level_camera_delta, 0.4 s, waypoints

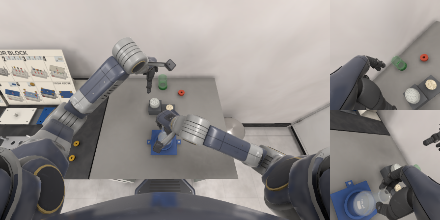R 1 554 223, 1 100 0, -58 0 81, 25, tips 15 26 124, 24 66 125, 6 66 125, -10 42 56, -22 41 51. L -55 447 405, 0 100 0, -17 0 -99, 96, tips 15 12 123, 23 -106 124, 6 -106 125, -10 -40 66, -21 -39 59. Base. Head 0 60. Camera 705, 0 87 50, 100 0 0

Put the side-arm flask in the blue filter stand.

R494506491500500500485t501516496i499491498m500491497r500499500l501499501 L500500500t500500500i500500500m500500500r500500500l500500500 B500500500
